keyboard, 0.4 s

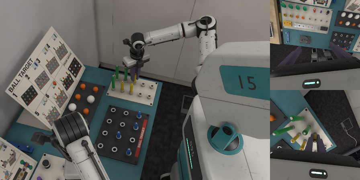R 59 1041 868, 0 100 0, 86 0 51, 15. L -105 733 251, 0 100 0, -4 0 100, 128. Camera 1949, 5 80 60, 100 -6 0

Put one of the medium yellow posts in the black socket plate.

R> a1 r47 s6 x14
